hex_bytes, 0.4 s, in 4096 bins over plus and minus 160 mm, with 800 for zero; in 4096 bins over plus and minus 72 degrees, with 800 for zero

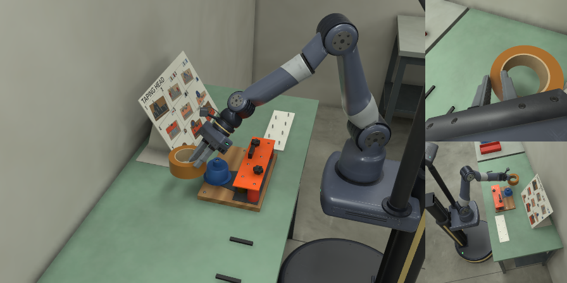R -62 834 1068, -64 67 -38, -50 1 86, 21. Base. Camera 997, -1 58 81, 100 1 0

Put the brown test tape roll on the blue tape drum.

5237E64E47C6805845FF5800800800
